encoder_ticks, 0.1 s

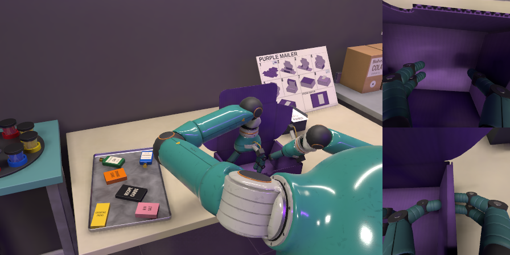R joints 65 44 -40 123 24 -91 151, 554 -100 35, 67 11 -73, 12 -99 -4, 18, tips 0 -17 128, 12 18 130, -12 18 130. L joints 98 42 -61 96 -101 98 170, 506 52 39, 1 0 -100, -12 99 0, 82, tips 0 50 145, 12 -49 146, -12 -49 147. Torso joints 380. Base. Camera -347 452 713, 85 -21 -48, -25 -97 -1
2789,2545,1594,3450,2321,1014,3766,18,0,-17,128,12,18,130,-12,18,130,3159,2524,1357,3142,902,3160,3981,82,0,50,145,12,-49,146,-12,-49,147,380,0,0,2048

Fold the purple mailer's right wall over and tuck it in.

2789,2546,1589,3444,2327,1011,3758,3,0,-13,127,12,14,129,-12,14,129,3161,2523,1358,3139,903,3161,3980,82,0,50,145,12,-48,146,-12,-49,147,380,0,0,2048
